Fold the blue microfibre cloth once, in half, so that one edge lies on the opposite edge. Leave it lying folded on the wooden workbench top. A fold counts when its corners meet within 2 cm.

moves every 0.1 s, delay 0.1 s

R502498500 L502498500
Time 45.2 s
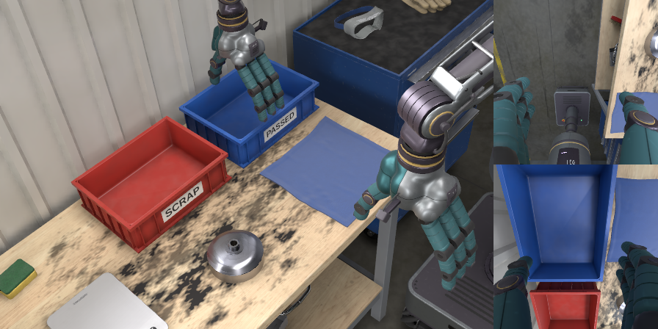C545 R471782608501600500572499430202t500381732i537616735m500616735r463616735e566635621 L560759446500600501428500569202t500620732i537383734m500383734r463383734e655626487

Li500497499r500497499
Li500483493r500483493
Li500472487r500472487
Li500462478r500462478
Li500473482r500473482
Li500481486r500481486
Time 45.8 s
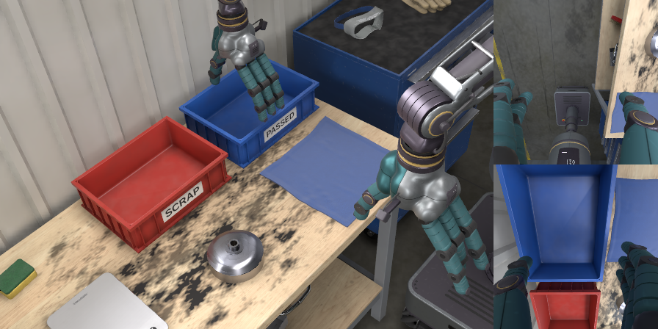C545 R471782608501600500572499430202t500381732i537616735m500616735r463616735e566635621 L561759446501600501428500569202t500619732i537346715m500383734r463346715e655626487

Li500490492r500490492
hold
hold
Ri500504499r500504499
Ri500517493r500517493
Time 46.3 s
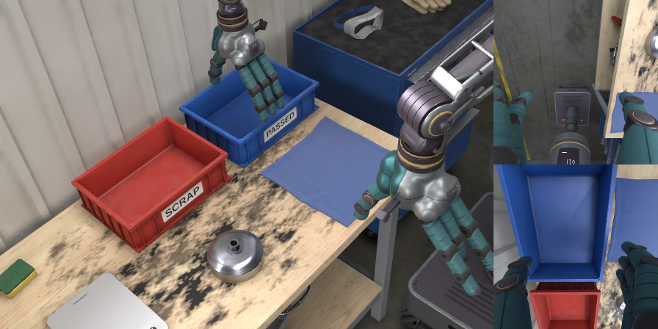C545 R471782608501600500572499430202t500381732i537617735m500616735r463617735e566635621 L561759446501600501428500569202t500619732i537337708m500383734r463337708e655626487

Ri500528487r500528487 Li500498498r500498498
Ri500537478r500537478
Ri500527482r500527482
Ri500520485r500520485 Li500497497r500497497
Ri500511491r500511491
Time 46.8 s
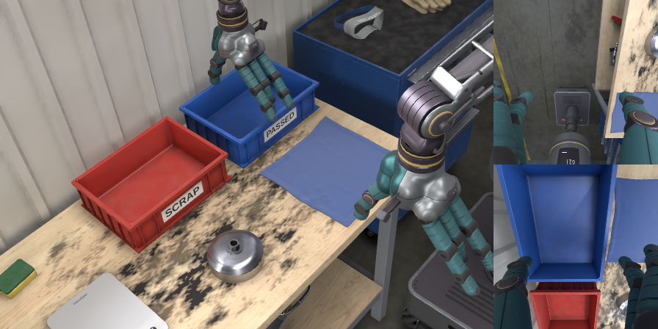C545 R471782608501600500572499430202t500381732i537658711m500616735r463658711e566635621 L561759446501600501428500569202t500619732i537338709m500383734r463338709e655626487

hold
Rt500501500 Li500497497m500501500r500498497
R503496499500501500500t500506500m500494500 L502499505500501500500t500494500m500506500
R506494498500503500500t500512500m500489500 L502499512500503500500t500488500i500497497m500512500
R513492495500508501500t500511500m500489500 L503499527500508500500t500489500m500512500
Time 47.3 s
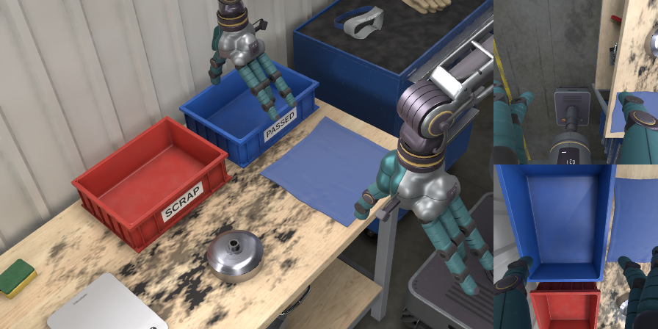C545 R471781608501600500570499429195t500386732i537664706m500610735r463664706e566634621 L560759448501600501429500570195t500613732i537339710m500390735r463343713e655625488

R520492491500513501500t500510499m500489499 L504498542500513501500t500491500m500511500
R525492489500515500500t500507499m500489499 L504499553500516501500t500493500m500511500
R526493489500516499500t500506500m500489500 L505500555499517500500t500494500m500511500
R525494489500517499500t500506500m500488500 L504503556500517499500t500494499m500511499
R524496488500517499500t500507500m500487500 L503504555500518499500t500493499m500511500
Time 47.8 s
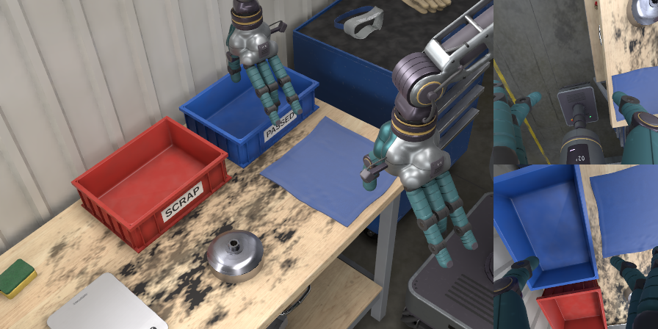C545 R482779603500600500548500412166t500399732i537664706m500592735r463664706e573625619 L561760473500600500451500587165t500601733i537340710m500408735r463343713e657619497

R524497488500517499500t500508500m500488500 L504505554501518500500t500492499m500512500
R525497488500518499500t500508500m500488500 L505506553501518500500t500492500m500513501
R525498489500518499500t500509500m500488500 L505507552501519500500t500491500m500512500
R524499489500518499500t500509500m500488500 L504508551501519500500t500491500m500512500
R522501490500518499500t500509500m500488500 L503510550501519500500t500491500m500511500
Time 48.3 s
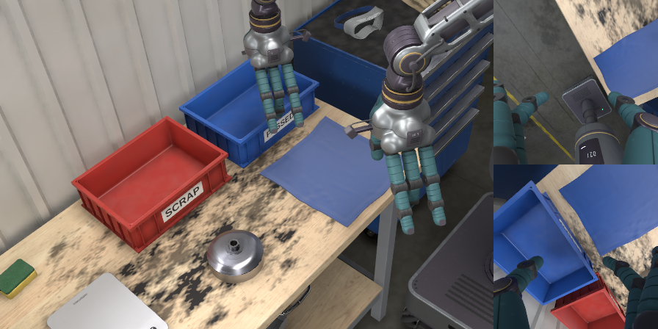C545 R494779598499600500517500401135t500410732i537664706m500573734r463664706e579619616 L561764500500600500483500598136t500590732i537340710m500426735r463343713e656617505

R521502490500518499500t500510500m500488500 L503512547501519500500t500490500m500512500
R520503490500518499500t500510500m500488500 L504514544501519500500t500490500m500512500
R520503490499518499500t500510500m500488500 L504514541501518500500t500489500m500512500
R519505492500518499500t500511500m500488500 L504515539501518500500t500489500m500512500e487510506
R518506492500518500500t500510500m500488500 L503516538501519500500t500490500m500512500e486512505
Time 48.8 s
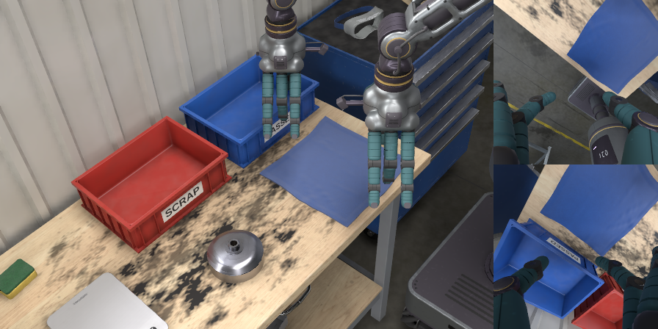C545 R504781593500600500483500402104t500424732i537664706m500556734r463664706e583615613 L561772522500600500517500599104t500576732i537340710m500444735r463343713e652619511

R516508492500518500500t500510500m500488500 L503519533500519500500t500490500m500512500
R515508493499519499500t500511500m500488500 L503520531501519500500t500489500m500512500
R513509494499518499500t500511500m500488500 L503521528501519501500t500488500m500512500
R512510495500518499500t500512500m500495500 L503522524501519501500t500488500m500506500
R511511495500518500500t500512500m500496500 L503523521501518500500t500488500m500505500
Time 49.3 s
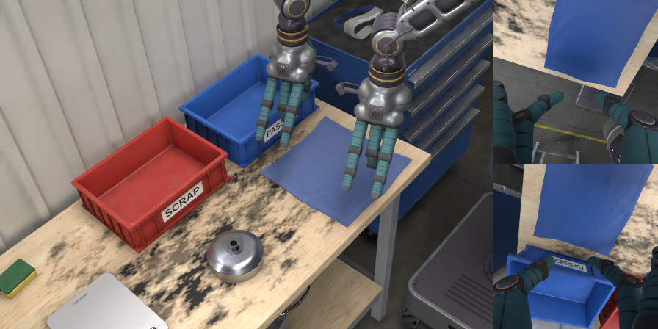C545 R510787590500600500450500413072t500439732i537664706m500539734r463664706e583615609 L561783538500600500550500587072t500561732i537340710m500461735r463343713e645624515

R509511496500518500500t500512500m500498500 L503524516501518500500t500488500
R507510497500515500500t500513500 L502521511501515500500t500488500
R504508499500510500500t500513499 L502514505500511501500t500488500
R502505499500505500500t500501499m500499500 L502506502500505501500t500499500m500502500
Rt500506498i500496504m500489497r500496504 L502501501t500494498i500498498m500511497r500495496
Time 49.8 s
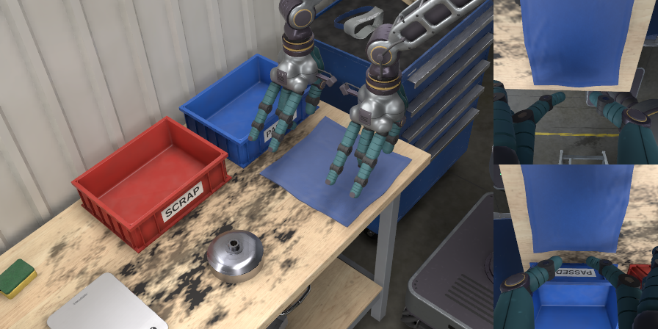C545 R513793589500600500431500427054t500455732i537664706m500537734r463664706e581616605 L561793543501600500569500573054t500545732i537340711m500463735r463343713e640630516

R502498501t500503500i500499500m500500501r500499500 L502499500501500501500t500497500i500496496m500500499r500493493
Rm500502501 Lt500495500m500498500
Rt500503501i500501499r500501499 Lt500496501
Rt500502500m500497499 Lt500498500m500503500r500495495
Rt500503500i500504496m500501500r500504496 Lt500491497i500499499m500515496r500498498
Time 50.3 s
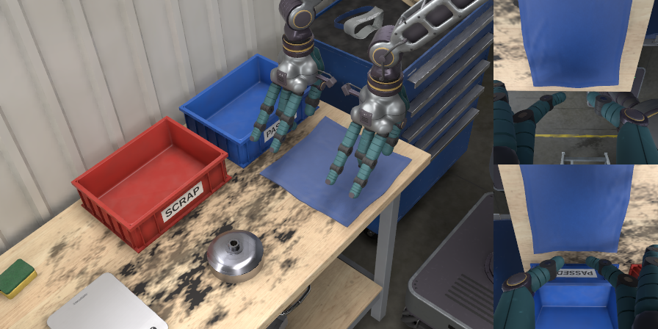C545 R513793589500600500431500427049t500458732i537660711m500536735r463660711e581617605 L562793543500600500569500572048t500541732i537341711m500465734r463343713e640630515

R502497500t500502500i500505495r500505495 L502497500t500499500i500494494m500499501r500493494
R503496499 L502496500i500494494r500493494
L502496500i500494494r500494494
Li500496496r500496496
Ri500506494r500506494 Lm500498500r500496496
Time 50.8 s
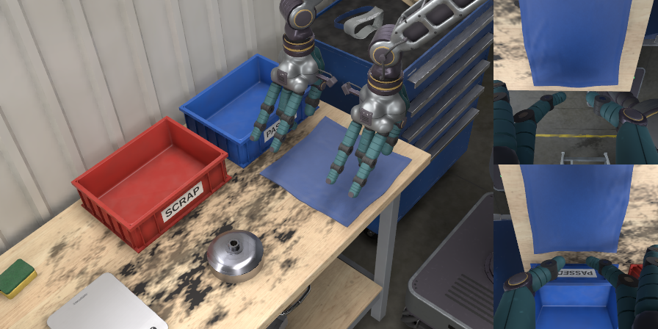C545 R513792589500600500431500427048t500460732i537659711m500536735r463659711e581616605 L562792543500600500569500573047t500539732i537343713m500464735r463342712e641629515

Li500496497r500496496
L502499500i500492493r500496496
R501504500 L502505499r500496496
R501513499 L502513499r500496496
R501524498 L502524498i500495495r500496496
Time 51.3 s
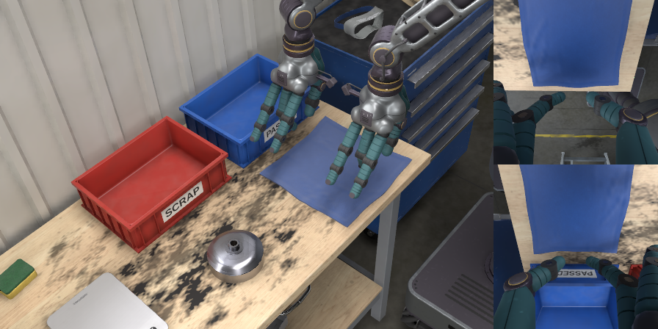C545 R513795589500600500431500427048t500460732i537659711m500537735r463659711e579618604 L562795543500600500569500573048t500539732i537339710m500463735r463343713e639631515

R501532497499501500500 L501532498499500500500i500496496r500496496
R501535498 L502537498i500496496r500496496
R501535499 L502536499i500495495r500496497e481525502
R502530499 L502530499r500495496e484522500
R503523499 L502523499e487518502
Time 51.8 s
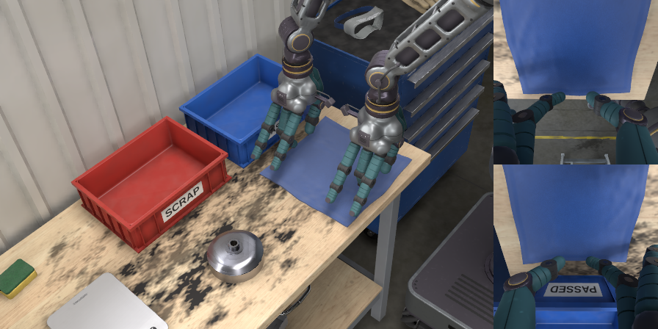C545 R513813588501600500431501428048t500460732i537659711m500537735r463659711e568628600 L562813542501600499569500573048t500539732i537339710m500463735r463344714e631641516

R502515500 L502515500r500494494e491513503
R502508500 L502509500r500494494e494510502
R502503500 Lr500494494e496507501
Lr500496496
L501498500500500500500
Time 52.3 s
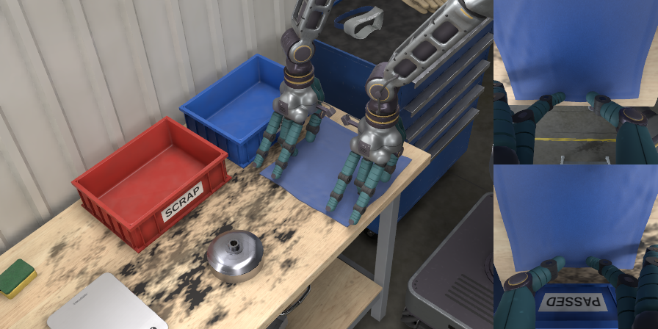C545 R513818588500600500431500428048t500460732i537659711m500537735r463659711e566632600 L562818542500600500569500573048t500539732i537339710m500463735r463343713e629644517

L502498500
R501498500 Lr500491492
L501499500
R501500500 L501500500r500491492
L501501500
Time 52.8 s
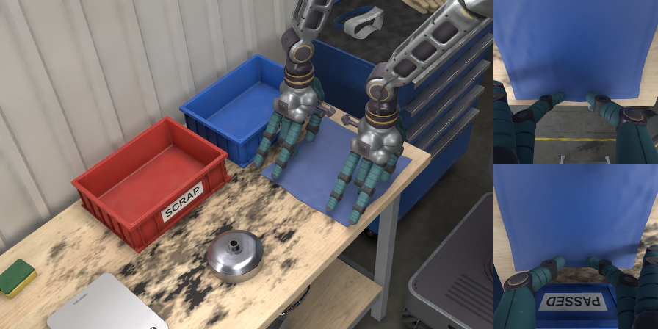C545 R513818588500600499431500428048t500460732i537659711m500537735r463659711e566632600 L562818542501600500569500573048t500539732i537339710m500463735r463340711e629645517

Lr500494495
R501498500
Lr500496496
Lr500500499
hold
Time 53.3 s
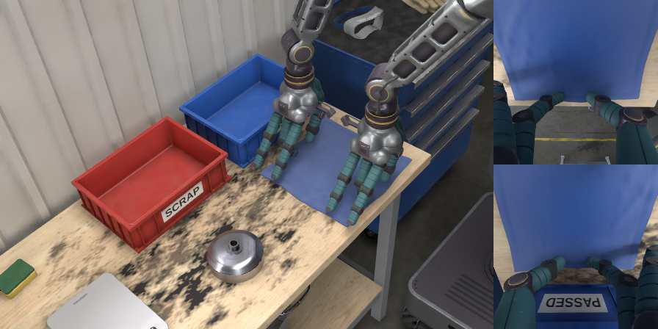C545 R513819588500600499431500428048t500460732i537659711m500537735r463659711e565632600 L562819542501600500569500573048t500540732i537339710m500463735r463336706e629645517

R501499500 L502500500
R502501500 L502501500r500499500
hold
hold
hold
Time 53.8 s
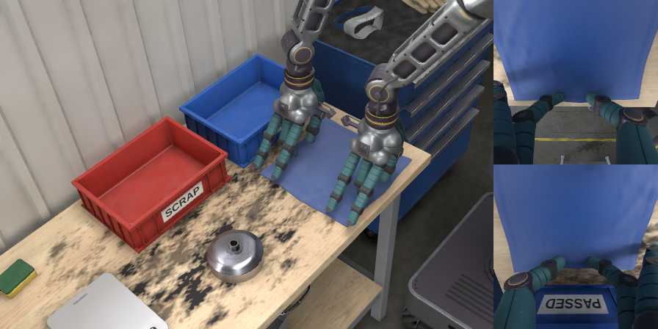C545 R513819588500600499431500428048t500461732i537659711m500537735r463659711e565633600 L562819542501600500569500573048t500539732i537339710m500463735r463335706e628645517

hold
R501500500
R501501500
R501501500
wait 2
Rt500504500i500505495m500495500r500505495 Lt500495500i500496497m500505500
hold
Rm500495500 Lm500505500
Rt500504500m500495500 Lt500495500m500505500
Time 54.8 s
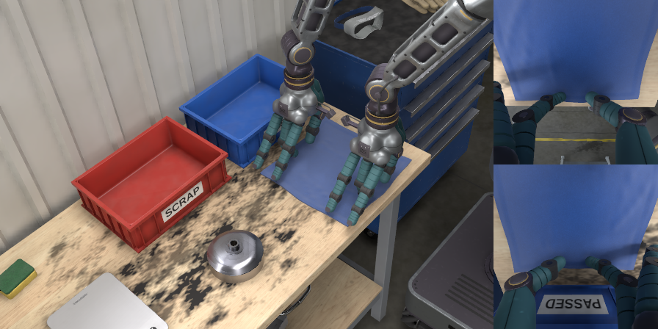C545 R513819588500600500431500428042t500463732i537658712m500533735r463658712e565633599 L562819542501600500569500573041t500536732i537337708m500467735r463336707e628645517

Rt500504500m500495500 Lt500495500m500505500
Rt500504500m500495500 Lm500505500
Rt500504500m500495500 Lt500495500m500505500
Rt500504500m500495500 Lt500495500m500505500
Rt500504500m500495500 Lm500505500
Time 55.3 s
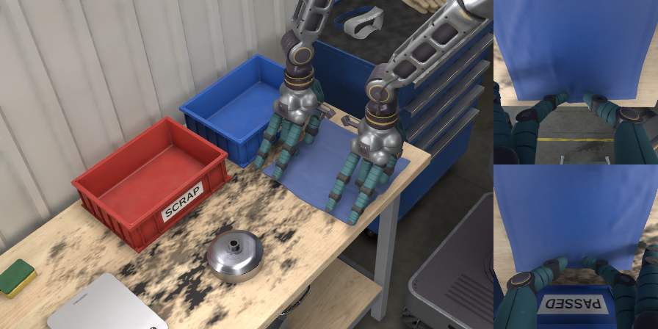C545 R513819588500600500431500428032t500467731i537657713m500527734r463657713e565633599 L562819542501600500569500573030t500531732i537336707m500473735r463336707e628645517

Rt500504500m500495500 Lt500495500m500505500
Rt500504500m500495500 Lt500495500m500505500
Rt500504500m500495500 Lm500505500
Rt500504500m500495500 Lt500496500m500505500
Rt500504500m500495500 Lt500496500m500505500
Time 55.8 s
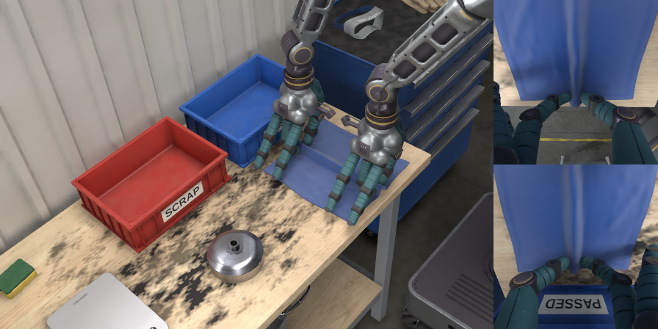C545 R513819588500600500431500428021t500471731i537657713m500520734r463657713e565633599 L562819542501600500569500573017t500525732i537336707m500479735r463336707e628645517

Rm500496500 Lt500496500m500505500
Rt500504500i500507494m500496500 Lt500496500m500505500
Rm500496500 Lt500496500m500505500
Rt500504500m500496500 Lt500496500m500505500
Rm500496500 Lt500496500m500505500
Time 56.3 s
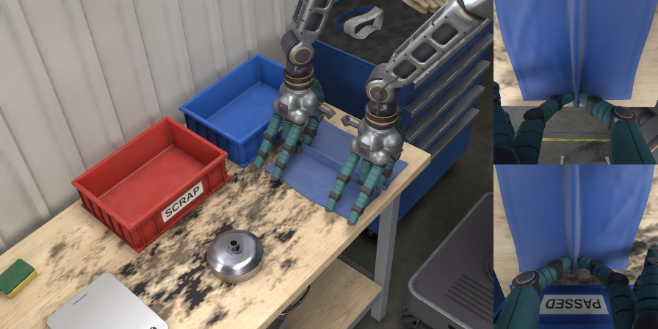C545 R513819588500600500431500428011t500476731i537663708m500515734r463657713e565633599 L562819542501600500569500573006t500520732i537336707m500486735r463336707e628645517

Rt500503500m500496500 Lt500495500m500506500
Rt500503500m500496500 Lt500499500m500502499
Rt500504500m500496500 Lt500495498i500503502m500509496r500502501
Rt500500501m500495500 Lt500490496i500510508m500515493r500507506
Rt500499500m500499500 Lt500487495i500510508m500519492r500511509
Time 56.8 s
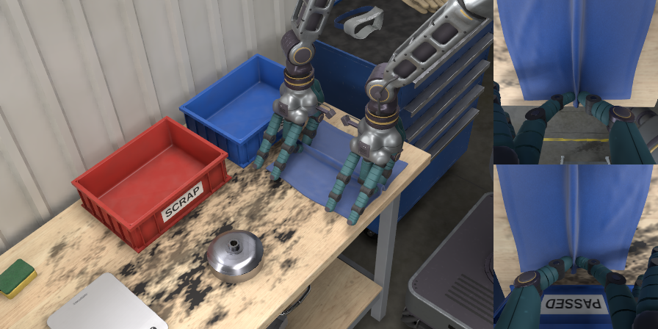C545 R513819588500600500431500428005t500478732i537664707m500511735r463657713e565633599 L562819542501600500569500573004t500519732i537338708m500487735r463339709e628645517

Rt500504499i500499501m500493497r500505495 L501501499i500510508m500519492r500510508
Rt500509497i500494505m500487494r500501499 Li500510507r500508506
Rt500512496i500488510m500483492r500495504 Li500510507r500505504
Ri500489509r500492506 Li500511507r500503502
Ri500490508r500492506 Li500511507r500502501
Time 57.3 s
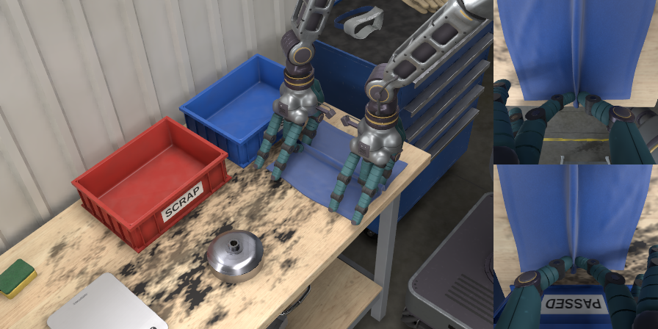C545 R513819588500600500431500428003t500479732i537656714m500510734r463652717e565633599 L562819542501600500569500573002t500519732i537354720m500488735r463356723e628645517

Ri500490507r500495504 Li500511506
Ri500489507r500498501 Li500511506r500503501
Ri500490507 Li500511506r500505503
Ri500489507r500499500 Li500509505r500506503
Ri500491505r500495503 Li500507504r500507504
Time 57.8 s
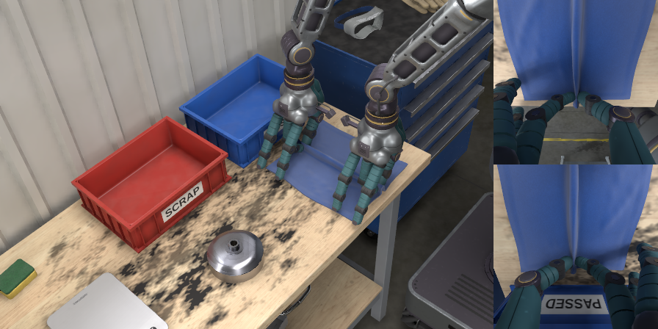C545 R513819588501600500431500428003t500479732i537642724m500510734r463642724e565633599 L562819542501600500569500573002t500519732i537370730m500488735r463361726e628645517

R501499499i500496502m500484493r500493504 L502499500
R501495499i500497501r500492504 L502495500r500506503
R501488499i500496502 L501488499
R500476499r500495502 L499476498
R498465497i500495502r500494503 L497466497r500503501
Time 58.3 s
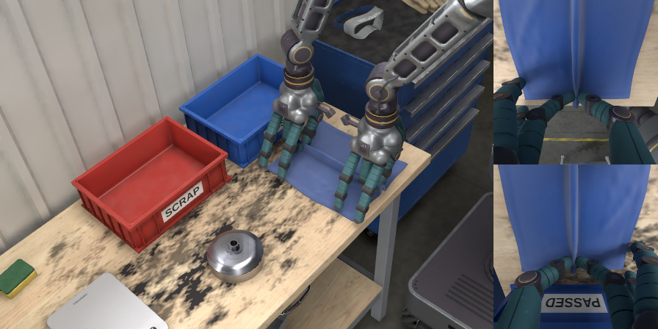C545 R512817588500600500431500428003t500479732i537632729m500510734r463633728e567630600 L562816542501600500569500573002t500518732i537375732m500488735r463370730e630642517

R495457493r500493503 L495458494r500503501
R490455490i500497501r500494503 L491456491r500503501
R486456487i500496501r500496502 L486456488r500504501
R483458485 L483459486
R481459482 L481461484
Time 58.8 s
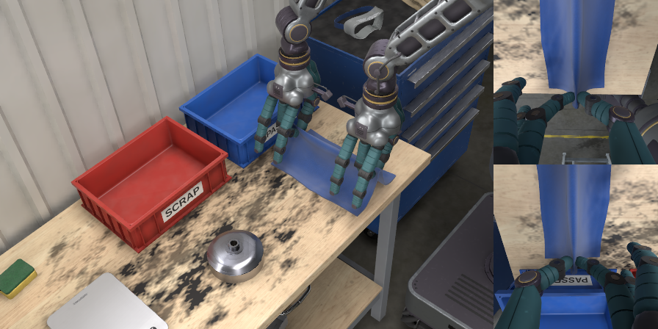C545 R508796583499600499431499428002t500479732i537625732m500510734r463625732e577620602 L557796537500600499569501572002t500518732i537375732m500488735r463375732e638633512

R481463483r500499500 L481464484
R486473486 L486473487
R492483492 L492484492
R497492497 L497493497
R499496499
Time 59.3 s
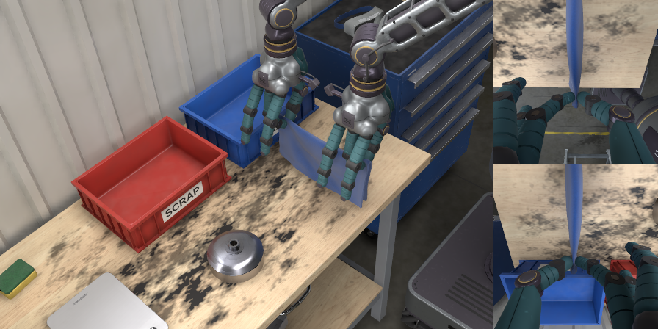C545 R500783577500600500431500428002t500479732i537624732m500510734r463624732e579618600 L549783531501600500569500572002t500518732i537375732m500488735r463376732e639632509

hold
hold
hold
hold
hold
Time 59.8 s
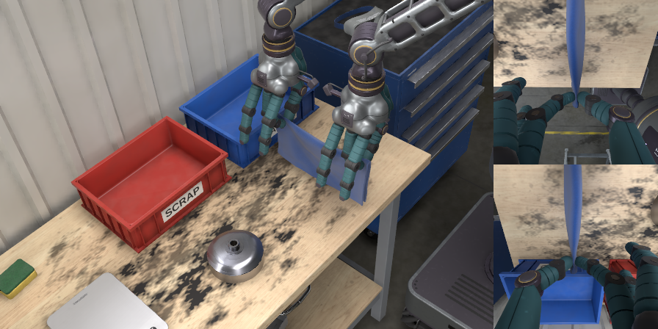C545 R500783576500600499431500428002t500479732i537624732m500510734r463624732e579618600 L549783531501600500569500573002t500518732i537375732m500488735r463376732e639632509

hold
hold
hold
hold
hold
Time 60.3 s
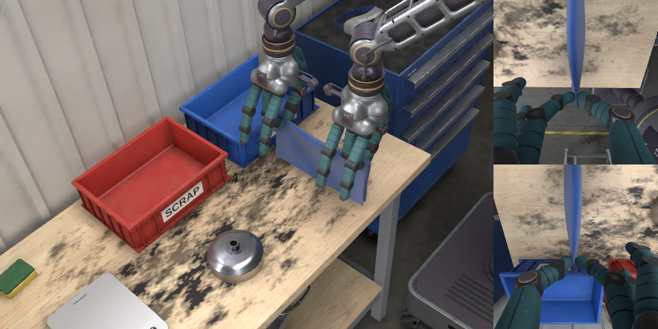C545 R500783576500600499431500428002t500479732i537624732m500510734r463624732e579618600 L549783531501600499569500573002t500518732i537375732m500488735r463376732e639632509

hold
hold
hold
hold
hold
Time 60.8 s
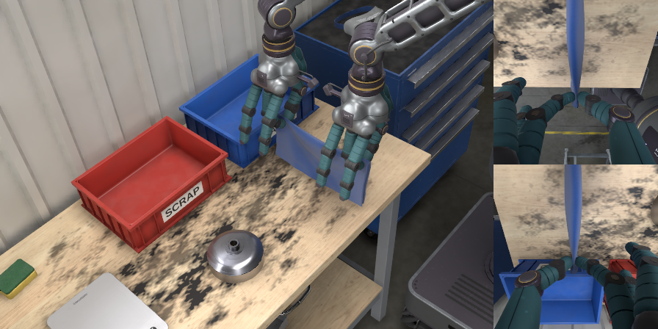C545 R500783576500600499431500428002t500479732i537624732m500510734r463624732e579618600 L549783531501600499569500573002t500518732i537375732m500488735r463376732e639632509

hold
hold
hold
hold
hold
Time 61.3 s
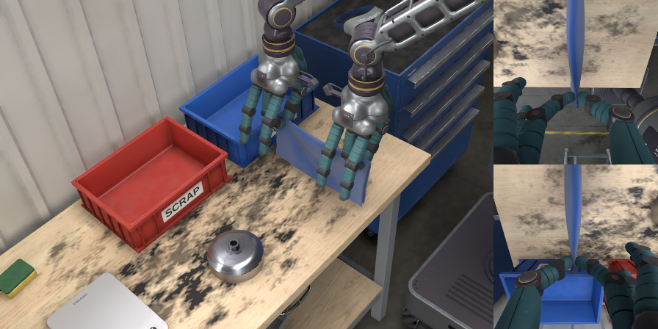C545 R500783576500600499431500428002t500479732i537624732m500510734r463624732e579618600 L549783531501600499569500573002t500518732i537375732m500488735r463376732e639632509

hold
hold
hold
hold
hold
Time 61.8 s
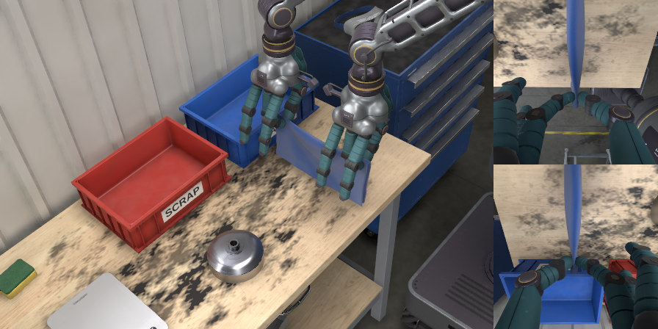C545 R500783576500600499431500428002t500479732i537624732m500510734r463624732e579618600 L549783531501600499569500573002t500518732i537375732m500488735r463376732e639632509

hold
hold
hold
hold
hold
hold
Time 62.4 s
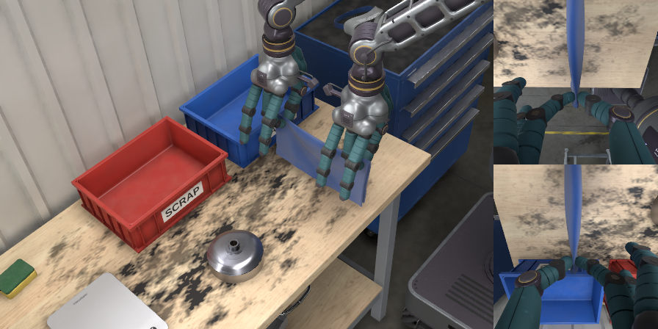C545 R500783576500600499431500428002t500479732i537624732m500510734r463624732e579618600 L549783531501600499569500573002t500518732i537375732m500487735r463376732e639632509

hold
hold
Le497505495
Le496508490
Le496509486
L502499499e496510485
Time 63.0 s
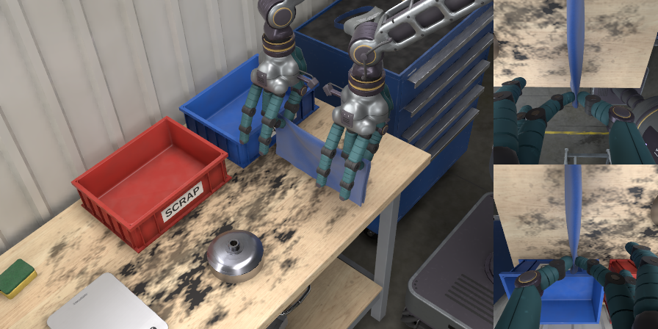C545 R500783577500600499431500428002t500479732i537624732m500510734r463624732e579618600 L549782531500600499569500573002t500518732i537375732m500487735r463376732e639633506

R504499502500500501500 L504499502
R508501506499500502500 L508501506499500502500
R515504514497500504500 L515505514497500504500
R524510523494500506500 L525510523494500506500
R531516530492500507500 L531515529493500507500
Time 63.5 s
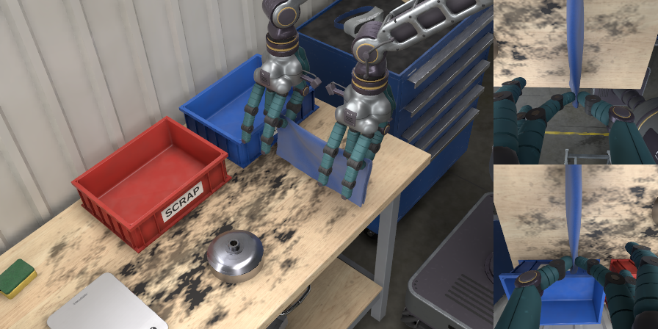C545 R503785580497600497431496428002t500479732i537624732m500510734r463624732e582615606 L552785534497600497569504573002t500518732i537375732m500487735r463376732e641630510

R533520531492500508500 L533519531492501508500
R529519527493500507500 L529519527493501507500
R524517521495500505500e502503523 L523516520495500506500t500489496
R518513517496500503500e499505520 L518513514496500504500
R516513513496500503500 L516512513496500503500
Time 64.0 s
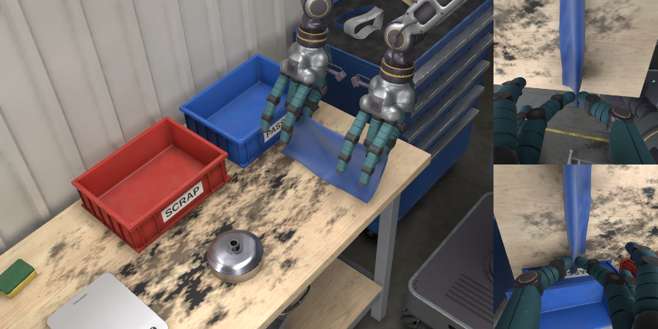C545 R516795593485598485433479429002t500479732i537624732m500510734r463624732e586614620 L565794547486598485567520571002t500518732i537375733m500487735r463376732e644623533

R515512513497501502500 L515511514496500503500
R515511513497501502500 L514510513497500503500
R513508511497500502500 L513509511497500502500
R513509511497500502500 L512509509497500502500
R511509510497500503500 L512509510497500503500e502506529
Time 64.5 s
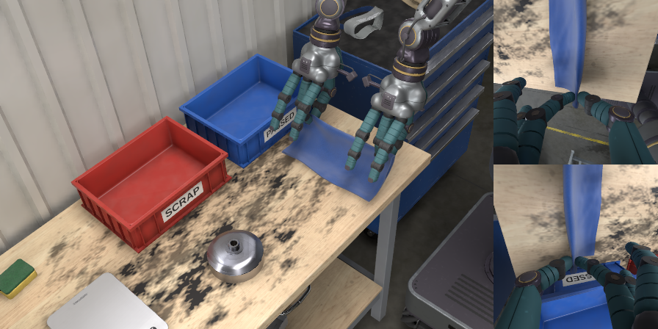C545 R522801599481596480433473431002t500479732i537624732m500510734r463624732e586617632 L571801554482596480566527570002t500517732i537375733m500487736r463376732e645624550

R512510510497500503500 L512509510498501503500e501506526
R512509510497500502500 L512509510498501503500e500507523
R512509509497500502500 L511509510497500502500e499508522
R511510509497500503500 L512510509497500502500e500510523
R511510510497500503500 L511509510497500503500e500509523
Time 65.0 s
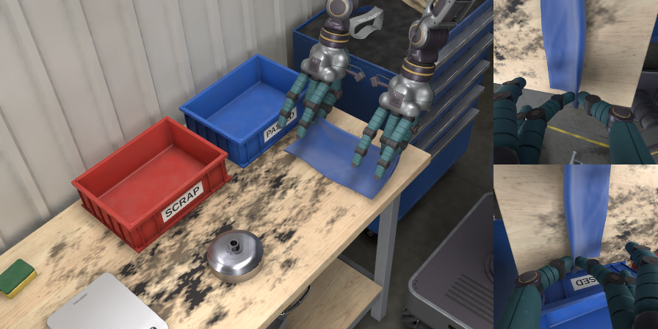C545 R527807604477594476434467432002t500479732i537624732m500510734r463624732e587623647 L576807559478594476565533568002t500517732i537375733m500487736r463376732e646626563

R512510510497500502500 L512509510497500503500e502509525
R513512511496499503500 L513511512497500503500e507512539
R514514512496500504500 L514514512497500503500e512516550
R513512512496500504500 L512511512497500504500e513515547
R510508508497500503500 L510507509
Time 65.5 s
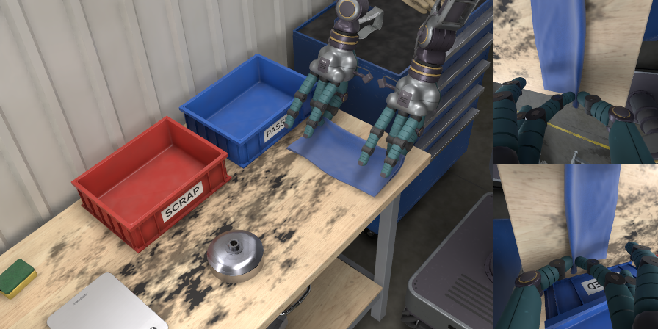C545 R532814610472592472436461434002t500479732i537624732m500510734r463624732e591632666 L581813564474592471563539567002t500517732i537375733m500487736r463376732e650632582

R506504504 L506503503498501502500
R503501500499500501500 L503501499
hold
R501498500
hold
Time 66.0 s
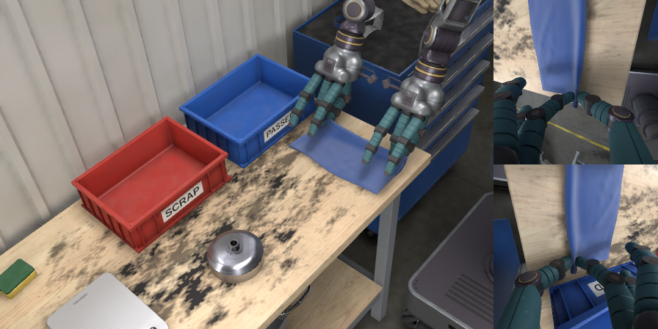C545 R534816611471591469438458434002t500479732i537624732m500510734r463624732e593635671 L583815566471591469563542565002t500517732i537375733m500487736r463376732e652633587

hold
hold
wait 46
Rt500508497i500504499m500487494r500504498 Lt500492496i500496498m500516492r500496498
Rt500500498i500518491m500500497r500519490 Lt500501498i500481490m500503496r500482491
Rt500491500i500532481m500515500r500528484 Lt500512500i500471483m500488499r500467481
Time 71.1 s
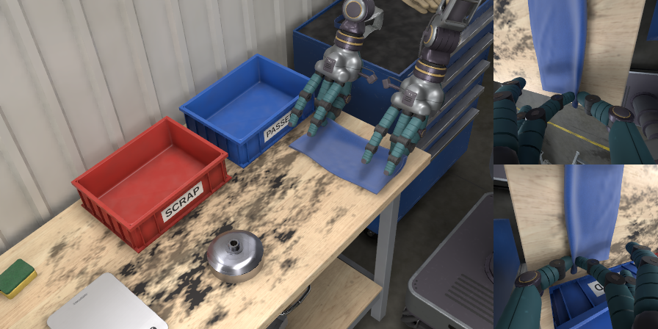C545 R534816611471591469438458434003t500479731i537630730m500510734r463629730e593635671 L583815566471591469563542565003t500518731i537370730m500487735r463371730e652633587

Rt500488500i500529481m500520500r500524485 Lt500515501i500475484m500483500
Rt500487501i500521485m500520501r500521485 Lt500516501i500480485m500481500r500479485
Rt500493501i500512490m500510501r500516488 Lt500508500i500486488m500490500r500488490
Ri500507494 Lt500503500m500497500
hold
